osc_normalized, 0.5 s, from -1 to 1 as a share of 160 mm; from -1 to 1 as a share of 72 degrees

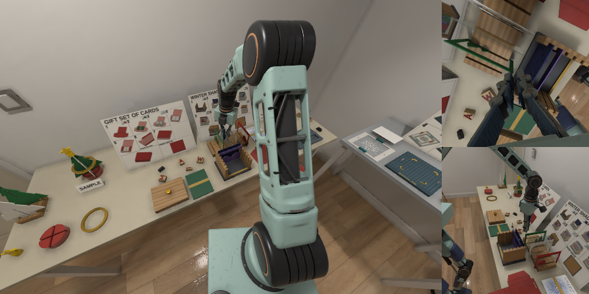R 550 82 165, -1 0 -100, -45 -90 0, 7. Base. Camera -3 131 737, 65 -3 -76, -5 -100 0

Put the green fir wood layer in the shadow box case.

[0.258, 0.135, -0.035, 0.003, -0.005, 0.445, 0.87, 0.000, 0.000, 0.000]
